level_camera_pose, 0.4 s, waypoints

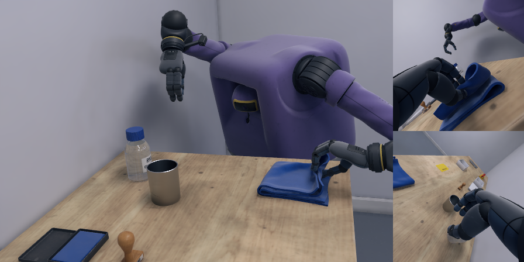R -69 256 1036, 0 100 -1, -18 -1 -98, 34, tips 17 16 105, 26 65 106, 7 65 106. L 266 428 870, -60 74 30, 66 67 -32, 12, tips 17 -25 105, 26 -53 107, 7 -53 107. Camera 478, -3 33 94, 100 8 0
R483564509500600499482499402034t500500500i500500500m500500500 L567607468440574530566567468012t500500500i500500500m500500500

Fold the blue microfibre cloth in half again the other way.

Rt500499500 L573607465448581527573558464035t500511500i500488500m500488500
